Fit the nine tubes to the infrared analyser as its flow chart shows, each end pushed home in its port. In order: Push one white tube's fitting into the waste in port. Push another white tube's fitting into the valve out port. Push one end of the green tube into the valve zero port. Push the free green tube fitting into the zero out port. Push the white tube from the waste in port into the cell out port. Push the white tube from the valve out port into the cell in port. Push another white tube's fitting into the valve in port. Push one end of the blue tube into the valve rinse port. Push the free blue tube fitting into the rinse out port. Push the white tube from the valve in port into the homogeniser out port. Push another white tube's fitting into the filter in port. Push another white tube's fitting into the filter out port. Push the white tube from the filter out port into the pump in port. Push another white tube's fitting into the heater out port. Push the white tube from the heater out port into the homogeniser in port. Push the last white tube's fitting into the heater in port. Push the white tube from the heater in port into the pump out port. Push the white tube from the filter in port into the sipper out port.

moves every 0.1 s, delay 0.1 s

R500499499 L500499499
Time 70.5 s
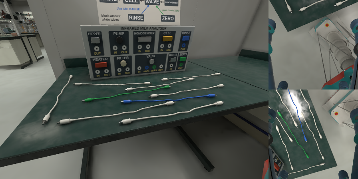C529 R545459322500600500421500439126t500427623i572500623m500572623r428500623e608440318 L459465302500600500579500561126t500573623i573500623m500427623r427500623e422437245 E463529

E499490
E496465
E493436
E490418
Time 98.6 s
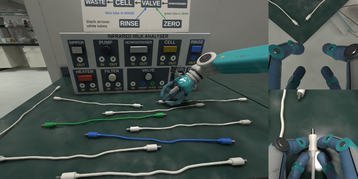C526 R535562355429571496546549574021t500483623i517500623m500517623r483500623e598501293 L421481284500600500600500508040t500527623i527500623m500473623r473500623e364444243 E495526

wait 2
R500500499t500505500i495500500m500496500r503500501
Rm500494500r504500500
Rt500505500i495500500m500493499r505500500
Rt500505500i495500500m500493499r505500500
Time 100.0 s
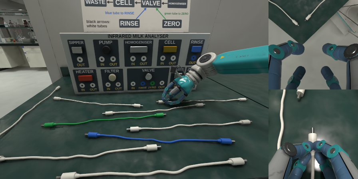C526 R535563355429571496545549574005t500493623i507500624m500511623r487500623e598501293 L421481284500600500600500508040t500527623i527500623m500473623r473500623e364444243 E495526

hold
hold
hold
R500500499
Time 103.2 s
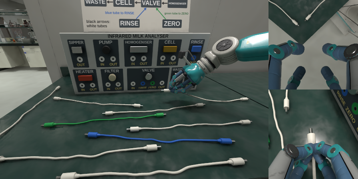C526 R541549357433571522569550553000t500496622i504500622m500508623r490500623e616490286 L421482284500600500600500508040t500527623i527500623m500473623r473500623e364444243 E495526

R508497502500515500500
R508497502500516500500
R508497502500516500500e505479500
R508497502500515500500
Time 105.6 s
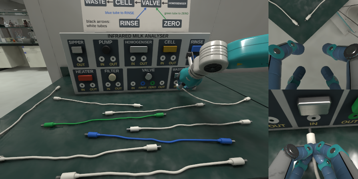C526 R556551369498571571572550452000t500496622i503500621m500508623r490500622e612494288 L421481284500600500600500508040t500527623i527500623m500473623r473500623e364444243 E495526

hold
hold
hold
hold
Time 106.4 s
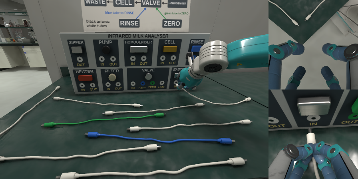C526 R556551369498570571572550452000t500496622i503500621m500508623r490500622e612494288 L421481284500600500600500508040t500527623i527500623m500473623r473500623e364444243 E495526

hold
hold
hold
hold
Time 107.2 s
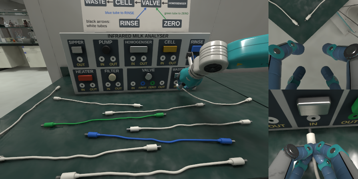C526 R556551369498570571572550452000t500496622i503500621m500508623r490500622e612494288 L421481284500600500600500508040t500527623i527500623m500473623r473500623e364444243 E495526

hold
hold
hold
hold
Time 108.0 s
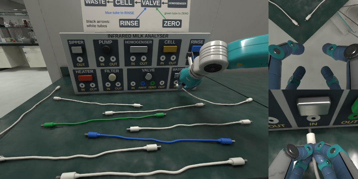C526 R556551369498570571572550452000t500496622i503500621m500508623r490500622e612494288 L421481284500600500600500508040t500527623i527500623m500473623r473500623e364444243 E495526

hold
hold
hold
hold
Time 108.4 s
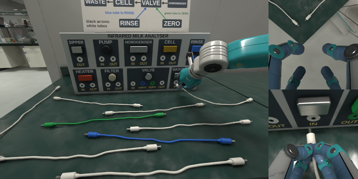C526 R556551369498570571572550452000t500496622i503500621m500508623r490500622e612494288 L421481284500600500600500508040t500527623i527500623m500473623r473500623e364444243 E495526

hold
hold
hold
hold
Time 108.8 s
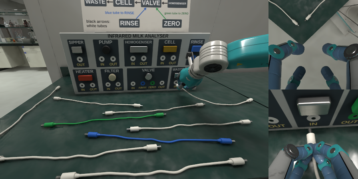C526 R556551369498570571572550452000t500496622i503500621m500508623r490500622e612494288 L421481284500600500600500508040t500527623i527500623m500473623r473500623e364444243 E495526

hold
hold
hold
hold
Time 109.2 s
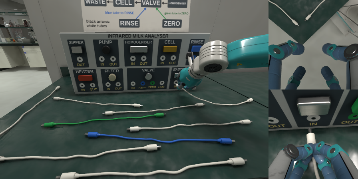C526 R556551369498570571572550452000t500496622i503500621m500508623r490500622e612494288 L421481284500600500600500508040t500527623i527500623m500473623r473500623e364444243 E495526

hold
hold
hold
hold
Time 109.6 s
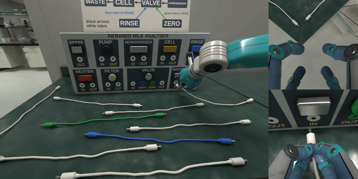C526 R556551369498570571572550452000t500496622i503500621m500508623r490500622e612494288 L421481284500600500600500508040t500527623i527500623m500473623r473500623e364444243 E495526

hold
hold
hold
hold
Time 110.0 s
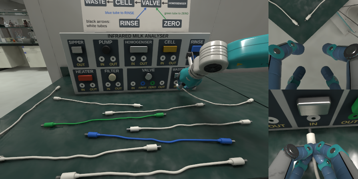C526 R556551369498570571572550452000t500496622i503500621m500508623r490500622e612494288 L421481284500600500600500508040t500527623i527500623m500473623r473500623e364444243 E495526

hold
hold
hold
hold
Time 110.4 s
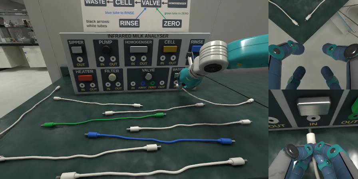C526 R556551369498570571572550452000t500496622i503500621m500508623r490500622e612494288 L421481284500600500600500508040t500527623i527500623m500473623r473500623e364444243 E495526

hold
hold
hold
hold
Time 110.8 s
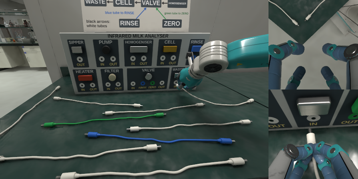C526 R556551369498570571572550452000t500496622i503500621m500508623r490500622e612494288 L421481284500600500600500508040t500527623i527500623m500473623r473500623e364444243 E495526

hold
hold
hold
hold
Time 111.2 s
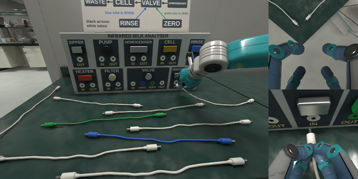C526 R556551369498570571572550452000t500496622i503500621m500508623r490500622e612494288 L421481284500600500600500508040t500527623i527500623m500473623r473500623e364444243 E495526

hold
hold
hold
hold
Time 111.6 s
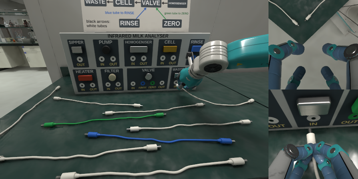C526 R556551369498570571572550452000t500496622i503500621m500508623r490500622e612494288 L421481284500600500600500508040t500527623i527500623m500473623r473500623e364444243 E495526

hold
hold
hold
hold
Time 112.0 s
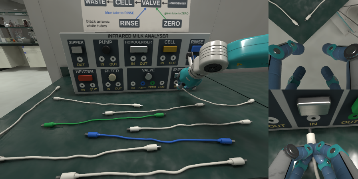C526 R556551369498570571572550452000t500496622i503500621m500508623r490500622e612494288 L421481284500600500600500508040t500527623i527500623m500473623r473500623e364444243 E495526

hold
hold
hold
hold
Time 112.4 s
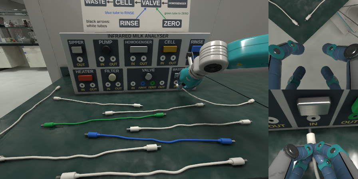C526 R556551369498570571572550452000t500496622i503500621m500508623r490500622e612494288 L421481284500600500600500508040t500527623i527500623m500473623r473500623e364444243 E495526

hold
hold
hold
hold
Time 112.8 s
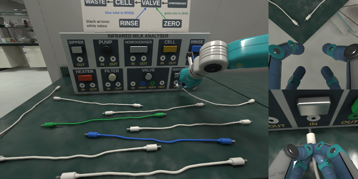C526 R556551369498570571572550452000t500496622i503500621m500508623r490500622e612494288 L421481284500600500600500508040t500527623i527500623m500473623r473500623e364444243 E495526

hold
hold
hold
hold
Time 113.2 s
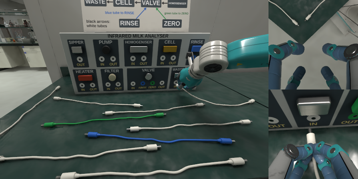C526 R556551369498570571572550452000t500496622i503500621m500508623r490500622e612494288 L421481284500600500600500508040t500527623i527500623m500473623r473500623e364444243 E495526

hold
hold
hold
hold
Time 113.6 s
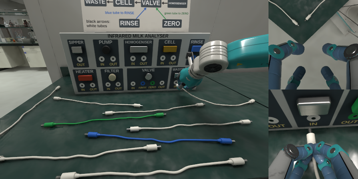C526 R556551369498570571572550452000t500496622i503500621m500508623r490500622e612494288 L421481284500600500600500508040t500527623i527500623m500473623r473500623e364444243 E495526

hold
hold
hold
hold
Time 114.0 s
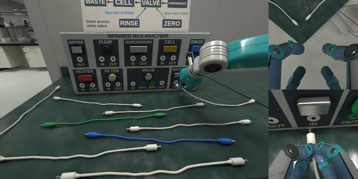C526 R556551369498570571572550452000t500496622i503500621m500508623r490500622e612494288 L421481284500600500600500508040t500527623i527500623m500473623r473500623e364444243 E495526

hold
hold
hold
hold
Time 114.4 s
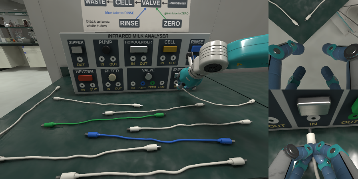C526 R556551369498570571572550452000t500496622i503500621m500508623r490500622e612494288 L421481284500600500600500508040t500527623i527500623m500473623r473500623e364444243 E495526

hold
hold
hold
hold
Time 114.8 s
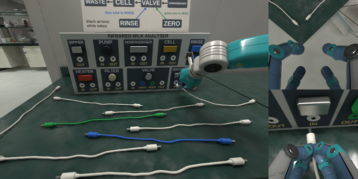C526 R556551369498570571572550452000t500496622i503500621m500508623r490500622e612494288 L421481284500600500600500508040t500527623i527500623m500473623r473500623e364444243 E495526

hold
hold
hold
hold
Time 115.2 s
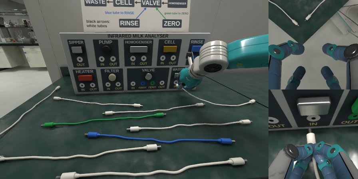C526 R556551369498570571572550452000t500496622i503500621m500508623r490500622e612494288 L421481284500600500600500508040t500527623i527500623m500473623r473500623e364444243 E495526

hold
hold
hold
hold
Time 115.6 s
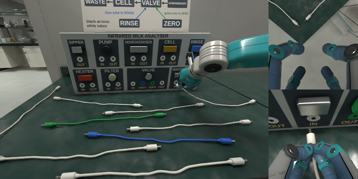C526 R556551369498570571572550452000t500496622i503500621m500508623r490500622e612494288 L421481284500600500600500508040t500527623i527500623m500473623r473500623e364444243 E495526

hold
hold
hold
hold
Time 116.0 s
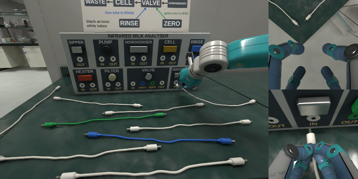C526 R556551369498570571572550452000t500496622i503500621m500508623r490500622e612494288 L421481284500600500600500508040t500527623i527500623m500473623r473500623e364444243 E495526

hold
hold
hold
hold
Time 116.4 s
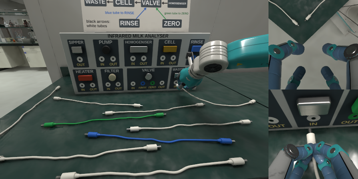C526 R556551369498570571572550452000t500496622i503500621m500508623r490500622e612494288 L421481284500600500600500508040t500527623i527500623m500473623r473500623e364444243 E495526

hold
hold
hold
hold
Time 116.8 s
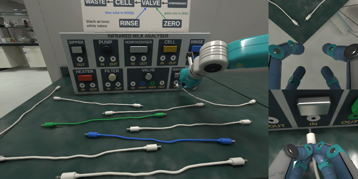C526 R556551369498570571572550452000t500496622i503500621m500508623r490500622e612494288 L421481284500600500600500508040t500527623i527500623m500473623r473500623e364444243 E495526

hold
hold
hold
hold
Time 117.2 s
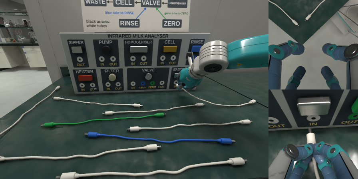C526 R556551369498570571572550452000t500496622i503500621m500508623r490500622e612494288 L421481284500600500600500508040t500527623i527500623m500473623r473500623e364444243 E495526

hold
hold
hold
hold
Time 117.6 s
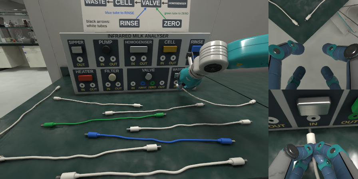C526 R556551369498570571572550452000t500496622i503500621m500508623r490500622e612494288 L421481284500600500600500508040t500527623i527500623m500473623r473500623e364444243 E495526

hold
hold
hold
hold
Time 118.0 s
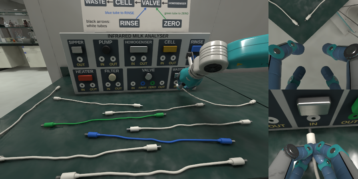C526 R556551369498570571572550452000t500496622i503500621m500508623r490500622e612494288 L421481284500600500600500508040t500527623i527500623m500473623r473500623e364444243 E495526

hold
hold
hold
hold
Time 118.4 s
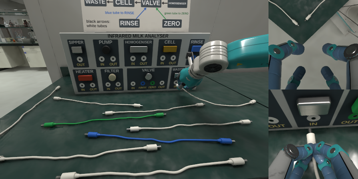C526 R556551369498570571572550452000t500496622i503500621m500508623r490500622e612494288 L421481284500600500600500508040t500527623i527500623m500473623r473500623e364444243 E495526

hold
hold
hold
hold
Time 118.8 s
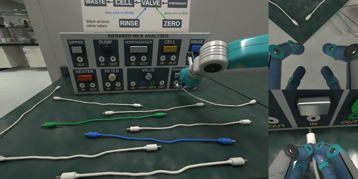C526 R556551369498570571572550452000t500496622i503500621m500508623r490500622e612494288 L421481284500600500600500508040t500527623i527500623m500473623r473500623e364444243 E495526

hold
hold
R500498500501501500500
R500498500502501500500
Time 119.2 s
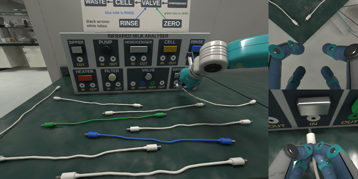C526 R556551369498570571572550452000t500496622i503500621m500508623r490500622e612494288 L421481284500600500600500508040t500527623i527500623m500473623r473500623e364444243 E495526

R500499501504501500500
R501500502506502500500
R499501501508502501500e497499502
R498501501509502501500e493477512
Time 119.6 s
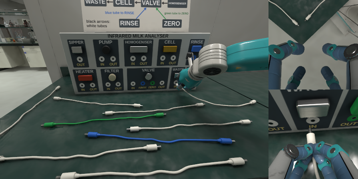C526 R556552370500566575571553454000t500496622i503500621m500508623r490500622e611496288 L421481284500600500600500508040t500527623i527500623m500473623r473500623e364444243 E495526

R501499502507502501500e489462517
R503498502504502500500e488465514
R501499500e485469513
R498501498500500501500e477464515
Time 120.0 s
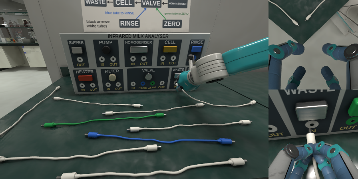C526 R556553371501558581569558457000t500496622i503500621m500508623r490500622e608484293 L421482284500600500600500508040t500527623i527500623m500473623r473500623e364445243 E495526

R501497500500500500500e475463514
R504495501t500522482i471500473m500469473r531500474
R503499499500501500500t500521484i473500476m500471476r529500477e496494502
Le500498500
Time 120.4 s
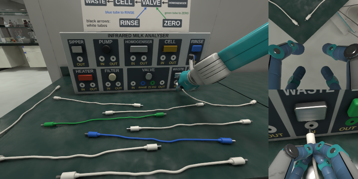C526 R556552372501558582569558458000t500496622i503500621m500508623r490500622e600471298 L421481284500600500600500508040t500527623i527500623m500473623r473500623e365444243 E495526

hold
hold
hold
hold
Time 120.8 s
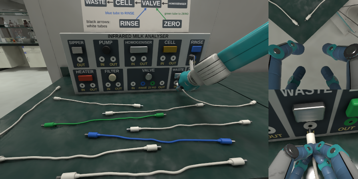C526 R557552372501557582569559458000t500496622i503500621m500508623r490500622e599471298 L421482284500600500600500508040t500527623i527500623m500473623r473500623e364445243 E495526

hold
R500498501
R501498502
R500499502
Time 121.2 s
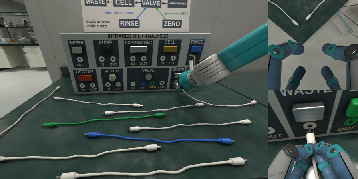C526 R557552372501557582569559458000t500496622i503500621m500508623r490500622e598471298 L421481284500600500600500508040t500527623i527500623m500473623r473500623e364445243 E495526

hold
R500498501
R501498502
R500498502
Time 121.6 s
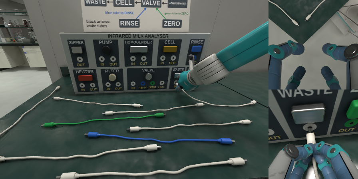C526 R557553373501557582569559457000t500496622i503500621m500508623r490500622e598471299 L421481284500600500600500508040t500527623i527500623m500473623r473500623e364445243 E495526

R500498502
Rt500523481i470500472m500467471r532500472
R500498500t500526478i467500467m500465466r535500468
Rt500527476i466500464m500464463r536500465 L500499500
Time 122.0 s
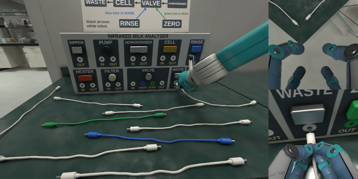C526 R557553373501558582569559457000t500496622i503500621m500508623r490500622e598471299 L421481284500600500600500508040t500527623i527500623m500473623r473500623e364445243 E495526

hold
hold
hold
hold
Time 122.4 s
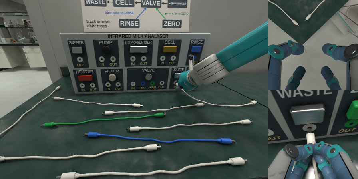C526 R557553373501557582569559457000t500496622i503500621m500508623r490500622e598471299 L421482284500600500600500508040t500527623i527500623m500473623r473500623e364445243 E495526

Rt500528475i465500462m500463461r537500463
hold
hold
hold
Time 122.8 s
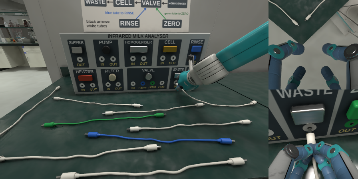C526 R557553373501557582569559457000t500496622i503500621m500508623r490500622e598471299 L421482284500600500600500508040t500527623i527500623m500473623r473500623e364445243 E495526

R500497499
R500496498
Rt500526478i467500467m500465466r535500467
R500497499t500521485i473500477m500471476r529500477
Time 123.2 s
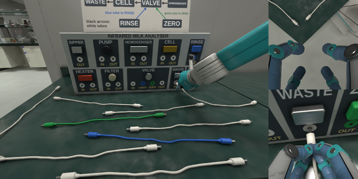C526 R557552373501557582569559458000t500496622i503500621m500508623r490500622e598471298 L421482284500600500600500508040t500527623i527500623m500473623r473500623e364445243 E495526

R500498501
R500498502t500521484
R500498501i473500476
R500498501
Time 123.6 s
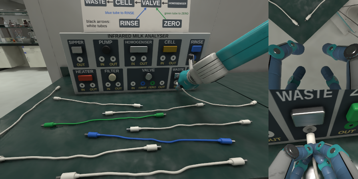C526 R557552374502557582569559457000t500496622i503500621m500508623r490500622e598471299 L421482284500600500600500508040t500527623i527500623m500473623r473500623e364445243 E495526

R500498502
R499498502
hold
R500498501
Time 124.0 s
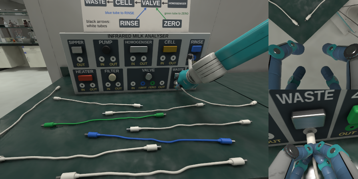C526 R557552375502557582569559457000t500496622i503500621m500508623r490500622e598471299 L421482284500600500600500508040t500527623i527500623m500473623r473500623e364445243 E495526

R500498502
R500498502
R500498502
hold
